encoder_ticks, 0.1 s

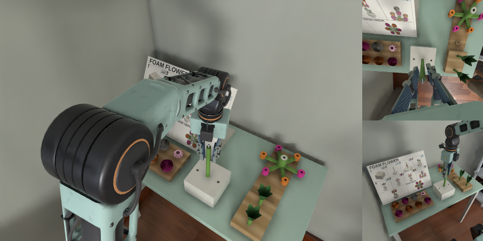R joints -9 15 -1 104 0 61 168, 477 64 203, 0 0 -100, 34 -94 0, 26. Torso joints 230. Base. Camera 84 -157 842, 53 43 -73, 58 -81 -6
1947,2223,2039,3226,2051,2742,3963,26,230,0,0,2048

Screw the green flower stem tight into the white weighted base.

1946,2223,2039,3226,2051,2743,3965,26,230,0,0,2048
